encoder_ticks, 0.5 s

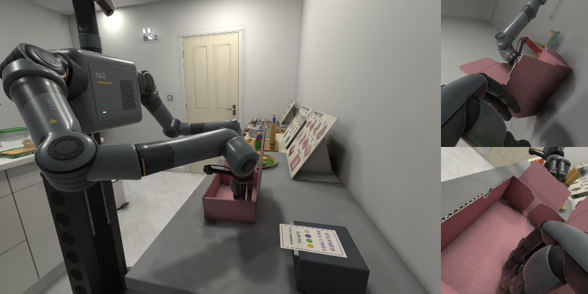R joints 39 32 -45 86 79 -68 -53, 555 -39 20, 1 1 -100, -4 100 1, 9, tips 17 33 124, 25 59 126, 6 58 125, -14 58 121. L joints 5 35 6 88 109 -74 -100, 542 262 58, 44 -52 -73, -3 81 -59, 39, tips 17 -19 123, 26 -75 124, 6 -74 124, -13 -40 66. Torso joints 739. Base. Camera 637 -622 362, -23 94 -25, 97 23 -2
2497,2412,1536,3022,2944,1277,1450,9,17,33,124,25,59,126,6,58,125,-14,58,121,2107,2447,2112,3044,3285,1205,909,39,17,-19,123,26,-75,124,6,-74,124,-13,-40,66,739,0,0,2048

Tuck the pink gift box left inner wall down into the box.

2494,2407,1531,3004,2944,1281,1437,20,15,23,125,24,62,126,6,58,125,-14,59,121,2119,2486,2118,3044,3267,1190,924,35,17,-24,123,26,-73,124,6,-73,124,-13,-41,66,738,0,0,2048
